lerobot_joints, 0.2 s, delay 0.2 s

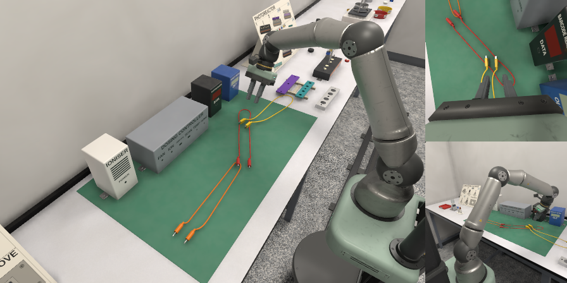R joints 8 31 -17 87 34 74 -119, 577 -100 899, 6 42 -90, 99 -13 0, 28. Torso joints 368. Base. Camera 177 762 1525, 42 -61 -68, -82 -57 0
{"j1.pos": 8.1, "j2.pos": 30.6, "j3.pos": -17.3, "j4.pos": 87.1, "j5.pos": 34.3, "j6.pos": 74.4, "j7.pos": -119.3, "grip.pos": 25, "t1.pos": 367.7, "forward.pos": 0.0, "left.pos": 0.0, "turn_left.pos": 0.0}

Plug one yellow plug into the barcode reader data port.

{"j1.pos": 6.2, "j2.pos": 32.0, "j3.pos": -16.1, "j4.pos": 90.6, "j5.pos": 35.5, "j6.pos": 68.8, "j7.pos": -118.3, "grip.pos": 17, "t1.pos": 367.6, "forward.pos": 0.0, "left.pos": -0.2, "turn_left.pos": 0.0}
